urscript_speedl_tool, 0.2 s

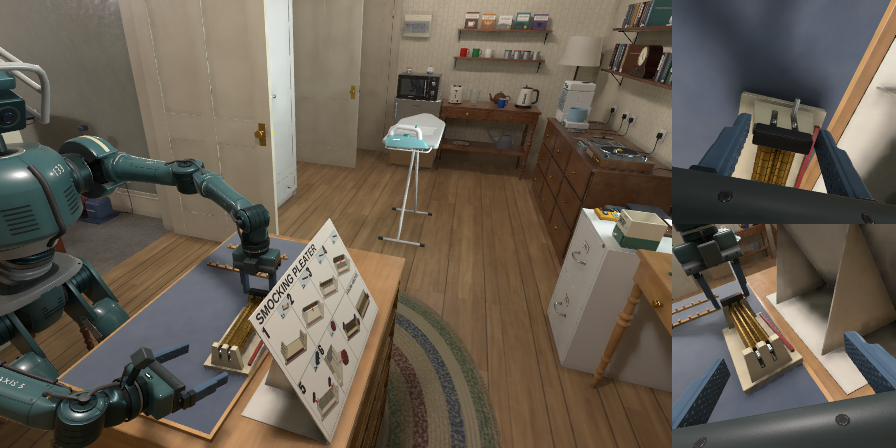R -247 577 533, 57 28 78, 81 1 -59, 110. L -187 608 811, 0 100 0, 98 0 -22, 62. Base. Camera 1534, 1 45 89, 100 -2 0

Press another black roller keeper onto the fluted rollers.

speedl(in_tool([-0.004, -0.034, -0.018, -0.33, -0.13, 0.36]), a=5) # right
rq_move(16) # right
speedl(in_tool([-0.005, -0.002, -0.011, 0.00, 0.00, 0.00]), a=5) # left
rq_move(112) # left
set_base([0.000, 0.000, 0.00])
